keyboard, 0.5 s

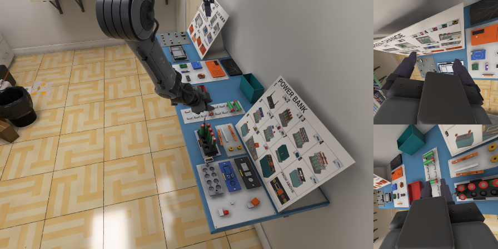R 92 650 720, 54 69 48, 20 44 -87, 25. L 131 508 1386, 14 93 33, -23 35 -91, 94. Base. Camera 1622, 0 73 68, 100 0 0

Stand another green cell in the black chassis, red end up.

R> d18 f10 w38 i3 e23 j25
